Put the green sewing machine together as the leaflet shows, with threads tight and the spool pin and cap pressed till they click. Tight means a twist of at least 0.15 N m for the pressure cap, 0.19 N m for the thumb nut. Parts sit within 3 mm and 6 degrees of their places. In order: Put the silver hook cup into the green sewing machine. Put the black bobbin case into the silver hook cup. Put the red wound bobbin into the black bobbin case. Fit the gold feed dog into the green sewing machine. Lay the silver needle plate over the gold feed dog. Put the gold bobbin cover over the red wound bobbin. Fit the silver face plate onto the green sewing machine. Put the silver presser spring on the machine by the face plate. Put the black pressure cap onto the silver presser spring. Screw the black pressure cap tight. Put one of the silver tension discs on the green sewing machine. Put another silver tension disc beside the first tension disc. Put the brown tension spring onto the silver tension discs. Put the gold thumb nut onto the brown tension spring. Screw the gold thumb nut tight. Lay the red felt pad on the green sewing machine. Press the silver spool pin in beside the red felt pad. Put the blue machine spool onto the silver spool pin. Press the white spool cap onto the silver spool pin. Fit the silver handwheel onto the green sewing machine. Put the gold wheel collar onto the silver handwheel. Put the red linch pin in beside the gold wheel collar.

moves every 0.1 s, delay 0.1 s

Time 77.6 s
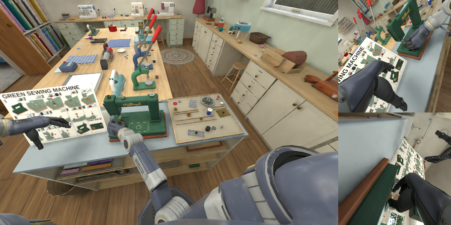C549 R428640347487543589401497487008t515530624i516562626m506544574r490541566l479539560e505619244 L374613313500600500455500411096t515512623i521394624m504394625r487393622l472396602e384599229 E489550

Rt500504500i501495500
Rt500504500
R502500501t500504500i500498500
R502500502t500501500i500497499
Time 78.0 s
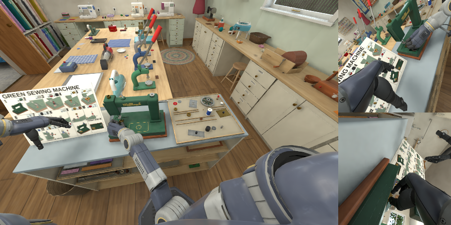C549 R428640347487543589401497487000t515535624i516557626m506544574r490541566l479539560e505619244 L374613313500600500455500411096t515512623i521394624m504394625r487393622l472396602e384599229 E489550

R501500502t500505499i501494498m500500499r500500498l500500499
R501499502t500502500i500501500m500499500r500499500l500501500
R500499502i500502500l500500501
R500500502i499503501m500500501r500500501l500500501
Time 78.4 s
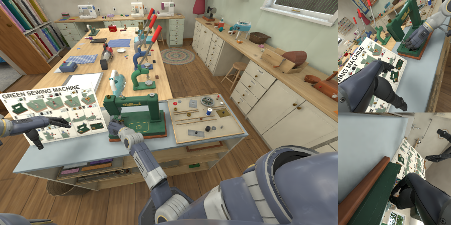C549 R428640348487543589401497487000t515538624i516555625m506543574r490540566l479539560e505619245 L374613313500600500455500411096t515512623i521394624m504394625r487393622l472396602e384599229 E489550

hold
hold
hold
Rt499499500
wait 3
R501499501
Rt499499501
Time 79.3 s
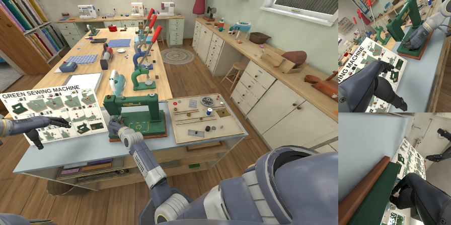C549 R427640349487543589401497487000t515538624i516556626m506544575r490540566l479539560e505619246 L374613313500600500455500411096t515512623i521394624m504394625r487393622l472396602e384599229 E489550

hold
R502499500
R502498499
R501495499
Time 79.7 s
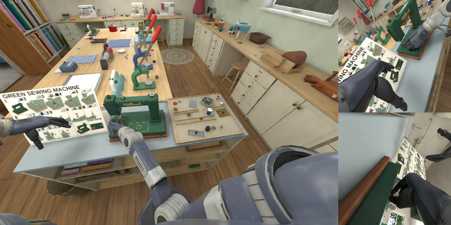C549 R427640349487543589401497487000t516538625i516556626m506544575r490540566l479539560e505619246 L374613313500600500455500411096t515512623i521394624m504394625r487393622l472396602e384599229 E489550

R501492498t499499500
R501494498
hold
Rt501501500
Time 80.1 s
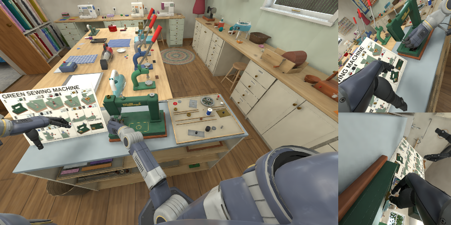C549 R428638348487543589401497487000t514537625i516556626m506544575r490540566l479539560e504618245 L374613313500600500455500411096t515512623i521394624m504394625r487393622l472396602e384599229 E489550

hold
R501499499
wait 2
R501498501
R501498503
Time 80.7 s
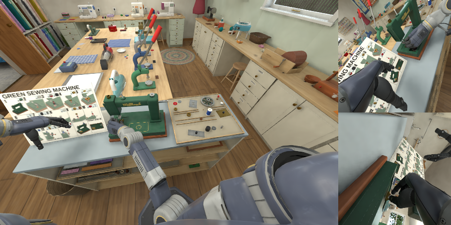C549 R427638348487543589401497487000t515538625i516556626m506544575r490540566l479539560e504618245 L374613313500600500455500411096t515512623i521394624m504394625r487393622l472396602e384599229 E489550

R501499503
R501500503
R501500502
R501501500
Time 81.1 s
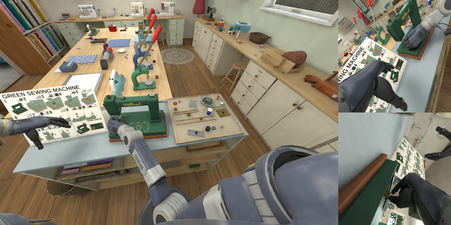C549 R427638350487543589401497487000t515538625i516556626m506544575r490540566l479539560e504618246 L374613313500600500455500411096t515512623i521394624m504394625r487393622l472396602e384599229 E489550

R501502499
R502502498
hold
R501501499t500500499
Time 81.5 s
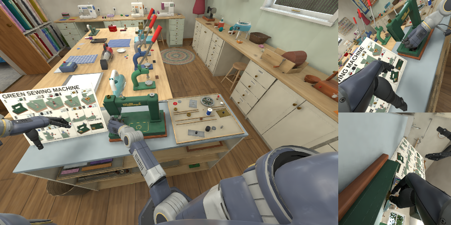C549 R427639350487543589401497487000t515538625i516556626m506544575r490540566l479539560e504618247 L374613313500600500455500411096t515512623i521394624m504394625r487393622l472396602e384599229 E489550

hold
hold
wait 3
R501500499
R502501499
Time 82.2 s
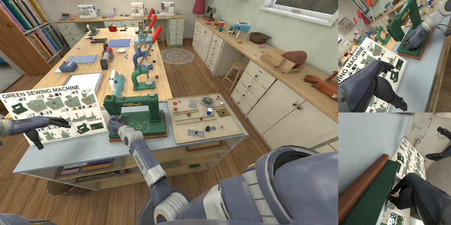C549 R427639350487543589401497487000t515537624i516556626m506544575r490540566l479539560e504618247 L374613313500600500455500411096t515512623i521394624m504394625r487393622l472396602e384599229 E489550

R502501500t500500501
R501501500
Rt501500501
Rt501500500
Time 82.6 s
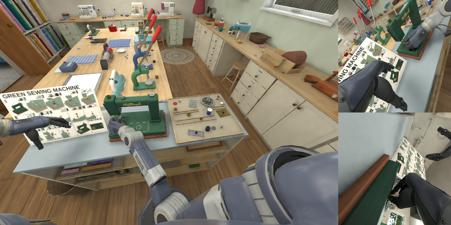C549 R427640350487543589401497487000t514537625i516556626m506544575r490540566l479539560e504619247 L374613313500600500455500411096t515512623i521394624m504394625r487393622l472396602e384599229 E489550

R501501501
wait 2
R502500498
R502499496
R502499494
R502500493t502500500
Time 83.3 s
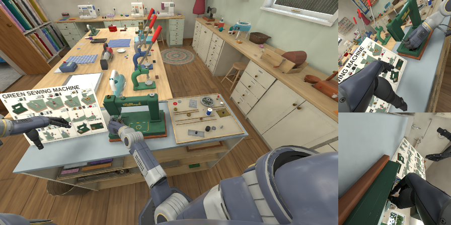C549 R428640349487543589401497487000t514537625i516557626m506544575r490540566l479539560e505619246 L374613313500600500455500411096t515512623i521394624m504394625r487393622l472396602e384599229 E489550

R502501495
R501503498t504500500
R501503501
R500502503
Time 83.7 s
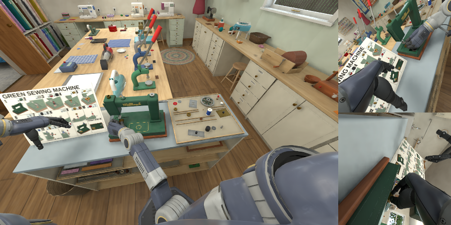C549 R427640348487543590401497487000t512537624i516556626m506544575r490540566l479539560e505619245 L374613313500600500455500411096t515512623i521394624m504394625r487393622l472396602e384599229 E489550

R500502503t506501500
hold
R501502501t507501500
Rt508501500
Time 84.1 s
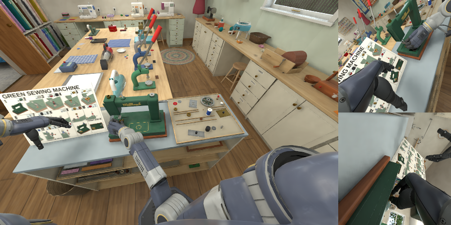C549 R427640349487543590401497487000t512537624i516556626m506544575r490540566l479539560e505619246 L374613313500600500455500411096t515512623i521394624m504394625r487393622l472396602e384599229 E489550

hold
Rt508501500
Rt508501500
Rt509501500
hold
Rt509501500
Rt509501500
Rt510501500
hold
R501501497
R501499495t510501500
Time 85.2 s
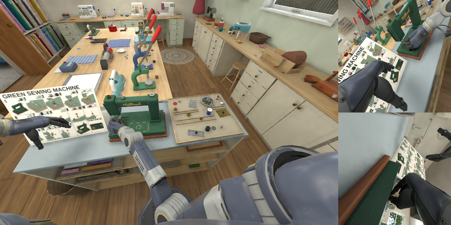C549 R427640349487542590401497487000t514537624i516556626m506544575r490540566l479539560e505619246 L374613313500600500455500411096t515512623i521394624m504394625r487393622l472396602e383599229 E489550

R501496494
R501494494
R501495496
Rt495500500
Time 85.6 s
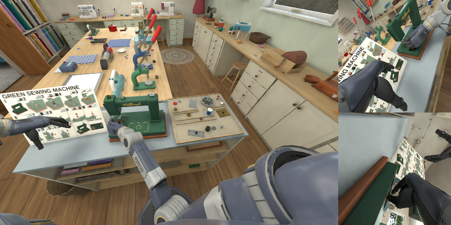C549 R427638347487543589401497486000t523538624i516556626m506544575r490540566l479539560e504618244 L374613313500600500455500411096t515512623i521394624m504394625r487393622l472396602e384599229 E489550

Rt492499500
hold
hold
hold
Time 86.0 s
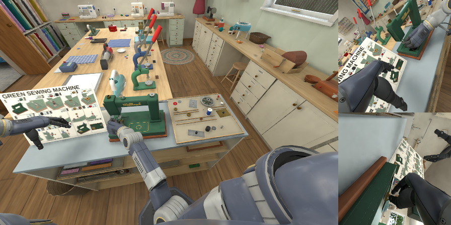C549 R427638347487543589401497487000t516537624i516556626m506544575r490540566l479539560e504618244 L374613313500600500455500411096t515512623i521394624m504394625r487393622l472396602e384599229 E489550

R502501501496502498500t499492500i499508500
R502503503492503496500t499488500i499512500
R501503503493502497500
R500503504
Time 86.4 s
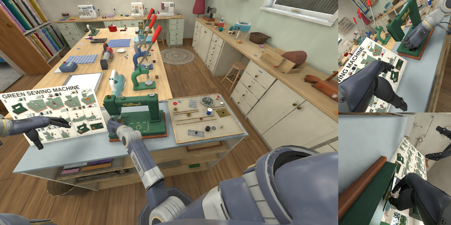C549 R428639349491550586401500489010t515529624i515564626m506544575r490540566l479539560e499614244 L374613313500600500455500411096t515512623i521394624m504394625r487393622l472396602e384599229 E489550

R501501505
R502500505i500501500
R501500504
R501500504
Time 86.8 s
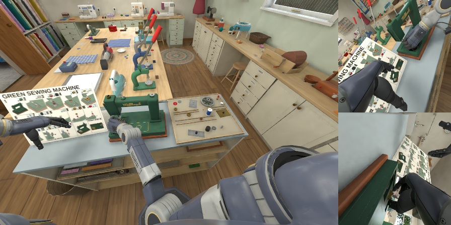C549 R428640351491551586401500490016t515525624i515568626m506544575r490540566l479539560e498613246 L374613313500600500455500411096t515512623i521394624m504394625r487393622l472396602e384599229 E489550

hold
R501499500
hold
hold
hold
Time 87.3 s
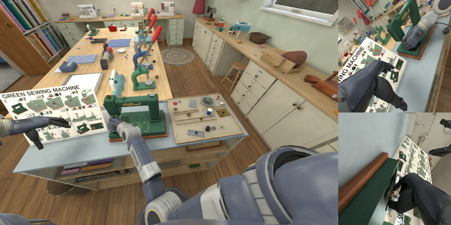C549 R428640352491551586401500490016t515525624i515568626m506544575r490540566l479539560e498613247 L374613313500600500455500411096t515512623i521394624m504394625r487393622l472396602e384599229 E489550

hold
R500500499
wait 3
Rt500505500i500494500
hold
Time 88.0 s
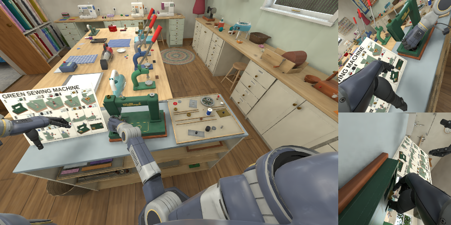C549 R427640352491551586401500490016t515525624i515568626m506544575r490540566l479539560e498613247 L374613313500600500455500411096t515512623i521394624m504394625r487393622l472396602e384599229 E489550

Rt500505500i500494500
Rt501500500i500496500
Rt501504499i501494498m500500499r500500499l500500499
Rm500500497r500500497l500500497
Rt501507499i501494499
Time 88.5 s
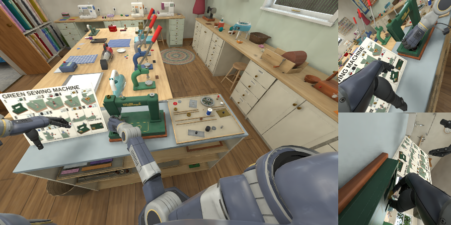C549 R427640352491551586401500490010t514528625i515562626m506544575r490540566l479539560e498613247 L374613313500600500455500411096t515512623i521394624m504394625r487393622l472396602e384599229 E489550

R501500499m500500497r500500497l501500497
Rt501507499i501495499m500500497r500500497l501501498
R501501499502500500500t501508498i501493498m500500497l501501498
R501501499505500501500t501508498i501493498m500500497r500500497l500500498
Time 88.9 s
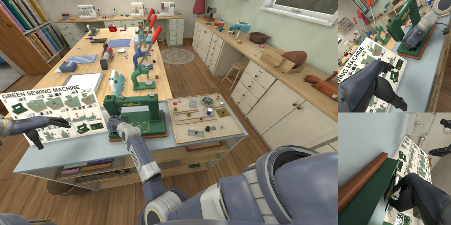C549 R427640352491550586401500490007t515530625i516561626m506544570r490540562l479540556e498613247 L374613313500600500455500411096t515512623i521394624m504394625r487393622l472396602e384599229 E489550

R501501498508500501500t501509497i501492497m500500497r500500497l500500498
R502502498509500501500m500500497l500500498
R502501498509500501500t501510497i501491497m500500497r500501498l500501498
R501501498508500501500t502509498m500500497r499501498l500501498
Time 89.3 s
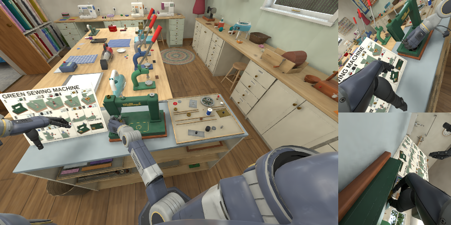C549 R427640352491542590400500490007t514531624i515561625m506544567r491540559l479540554e502616246 L374613313500600500455500411096t515512623i521394624m504394625r487393622l472396602e384599229 E489550

R501500498506500501500
Rm500501498r499501498
R501500499501500500500m500501498l500501499
Rt501507498i501492498r500501499
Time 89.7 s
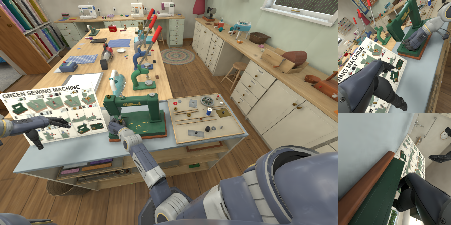C549 R427640352491534594400500490007t515531624i515561625m506544564r490541557l478541552e505619246 L374613313500600500455500411096t515512623i521394624m504394625r487393622l472396602e384599229 E489550

Ri501493498m500500501r500501500
Ri501492498l501500501
Rt502509498i502491497m500500501
Rm500500499l501500500
Rr500501499l500500499
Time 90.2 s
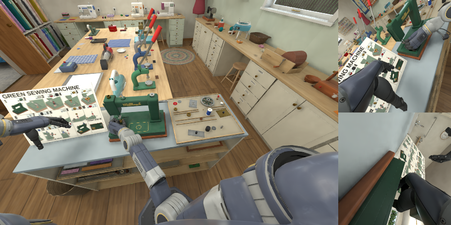C549 R427640352491533594400500490007t515531624i516561625m507545564r490542557l479542552e505619246 L374613313500600500455500411096t515512623i521394624m504394625r487393622l472396602e384599229 E489550

R501499499
R501499498
R502498497
R502497496
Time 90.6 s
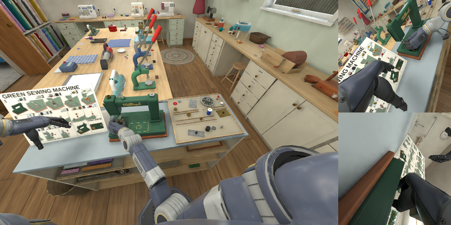C549 R427640351491533594400500490007t515531624i516561625m507545563r490543556l478542551e505619246 L374613313500600500455500411096t515512623i521394624m504394625r487393622l472396602e384599229 E489550

R502497495
R502498494t500506499i500493499
R502498493t500505499i500495499m500499502r500499502l501499502
R502499493m500499503r500499503
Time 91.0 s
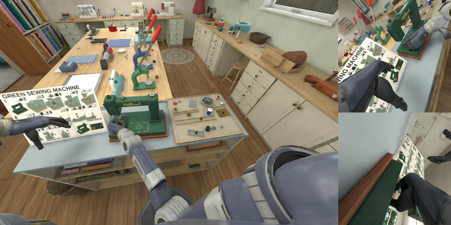C549 R428639349491534594400500490007t515531624i515561626m507545563r490543556l478542551e505619244 L374613313500600500455500411096t515512623i521394624m504394625r487393622l472396602e384599229 E489550

R502499494t501505499m500499504l501499503
R502500495r500499502
R502500496
hold
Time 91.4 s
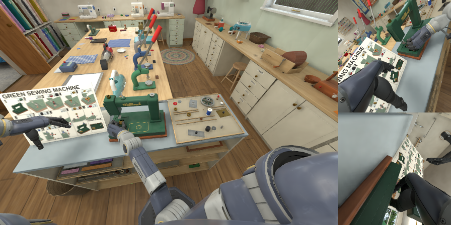C549 R428639347491533594400500490007t515530625i515561626m507544567r490541560l479540554e506619242 L374613313500600500455500411096t515512623i521394624m504394625r487393622l472396602e384599229 E489550

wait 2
Rt500503499i500497499
Rt500499500i500499500
Rt500498500i500501500
R501499499t500497500i500503500
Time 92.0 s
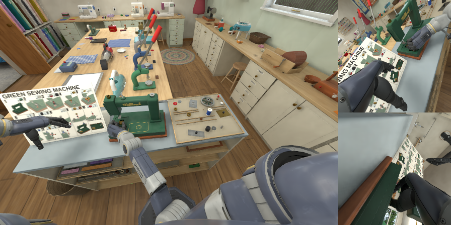C549 R428639347491533594400500490009t515529625i515562626m507544567r490541560l479540554e506619242 L374613313500600500455500411096t515512623i521394624m504394625r487393622l472396602e384599229 E489550

Rt500496500i500504500
Rt500495500i499507500m500500502r500500502l500500501
Rt500498500i499505500l500499502
Rm500501504r500501503
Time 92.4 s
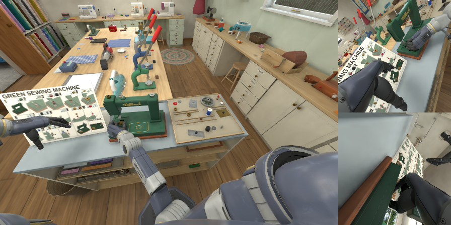C549 R428639347491534594400500490016t515525625i515568626m507544569r490541561l479540555e506619242 L374613313500600500455500411096t515512623i521394624m504394625r487393622l472396602e384599229 E489550

Rr500500502l500500502
Ri500499500m500500502r500500502l500500502
Rm499500502r500500502
Rr500500502l500500502
Rm500500502
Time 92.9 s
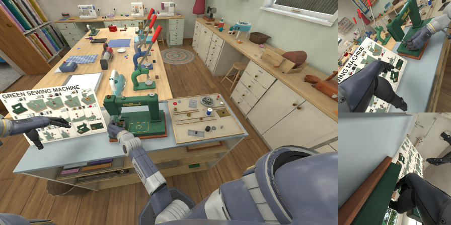C549 R428639347491533594400500490016t515525625i515569626m506544572r490541564l479540558e506618242 L374613313500600500455500411096t515512623i521394624m504394625r487393622l472396602e384599229 E489550

Rm500500502r500499501l500500501
Rr500499501l500499501
R501499500499500500500m500500501
R502499502497500500500
R502499503496501500500
R501499503495501500500
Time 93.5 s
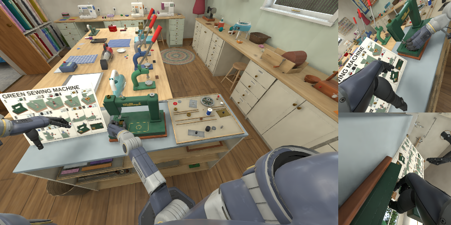C549 R428640347491535593400500490016t515525625i515568626m506544574r490540566l478539560e505618242 L374613313500600500455500411096t515512623i521394624m504394625r487393622l472396602e384599229 E489550

R501499502495501499500
R501498502495501499500
R501498502496500500500
R501499501
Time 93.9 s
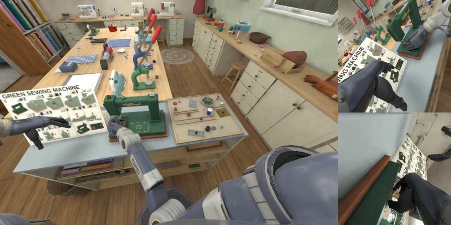C549 R428639349493543590400500492016t515525625i515568626m506544574r490540566l478539560e501615243 L374613313500600500455500411096t515512623i521394624m504394625r487393622l472396602e384599229 E489550

hold
hold
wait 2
R501499498
R501499497
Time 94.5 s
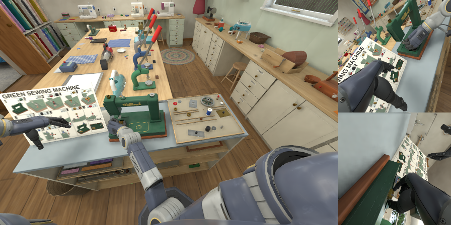C549 R428640349492544590400500491016t515525625i515568626m506544574r490540566l478539560e501615243 L374613313500600500455500411096t515512623i521394624m504394625r487393622l472396602e384599229 E489550

hold
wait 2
Rt501506500i501493500
hold
Rt500505500i500493500
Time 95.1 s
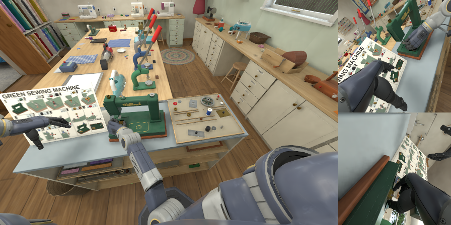C549 R428639349492544590400500491014t515526625i515567626m506544574r490540566l478539560e501615243 L374613313500600500455500411096t515512623i521394624m504394625r487393622l472396602e384599229 E489550

Rt500501500i500497499
Rt500505499i501493498m500500499r500500499l501500499
Rt501504498i501494498m500500497r500500497l501501498
Rt501506499i501494499l501500497
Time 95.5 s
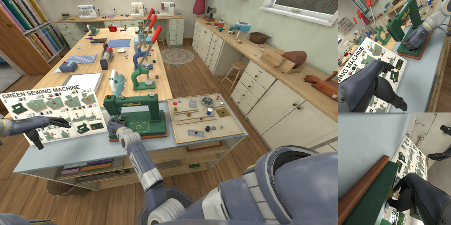C549 R428639349492544590400500491009t515529625i515562626m506544574r490540566l479539559e501615243 L374613313500600500455500411096t515512623i521394624m504394625r487393622l472396602e384599229 E489550

Rm500500497r500500497
Rm500500497r500501498l500500498
Rr500501498
hold
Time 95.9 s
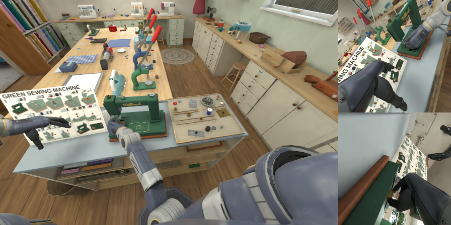C549 R428639349492544590400500491008t515530625i515561626m507544570r490541562l479539556e501615243 L374613313500600500455500411096t515512623i521394624m504394625r487393622l472396602e384599229 E489550

R501499500
R501498500
R501498501
R501498504
R500498505
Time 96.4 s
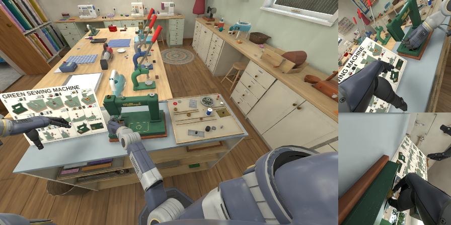C549 R428639349492544589400500491008t515530625i516561626m507544569r490541561l479539556e500614243 L374613313500600500455500411096t515512623i521394624m504394625r487393622l472396602e384599229 E489550

R500499505
R500499504
R501499503
hold
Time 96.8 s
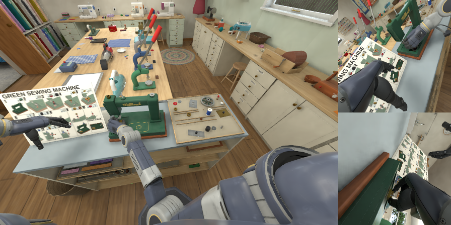C549 R428639351492544590400500491008t515530625i516561626m507544569r490541561l479539556e500614245 L374613313500600500455500411096t515512623i521394624m504394625r487393622l472396602e384599229 E489550

R501499500
hold
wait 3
R501499500
R500498501
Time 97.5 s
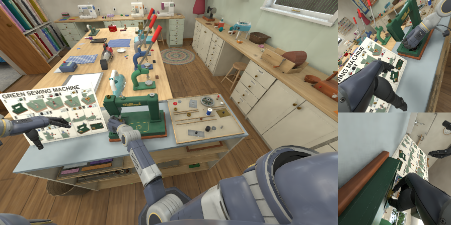C549 R427639352492544590400500491008t515530625i516561626m507544569r490541561l479539556e500614246 L374613313500600500455500411096t515512623i521394624m504394625r487393622l472396602e384599229 E489550

hold
R501499500
R502500500
R502501499
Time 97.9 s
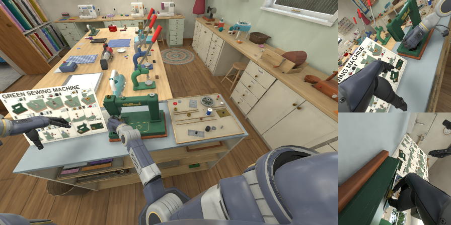C549 R427639352492544590400500491008t515530625i516561626m507544569r490541561l479539556e499614246 L374613313500600500455500411096t515512623i521394624m504394625r487393622l472396602e384599229 E489550

hold
hold
hold
hold
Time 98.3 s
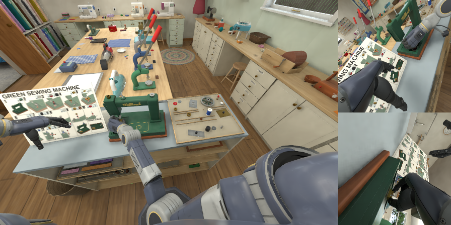C549 R427639352492544590400500491008t515530625i516561626m507544569r490541561l479539556e499614246 L374613313500600500455500411096t515512623i521394624m504394625r487393622l472396602e384599229 E489550

hold
R502500500
hold
R502500499
R501500499
R501500499
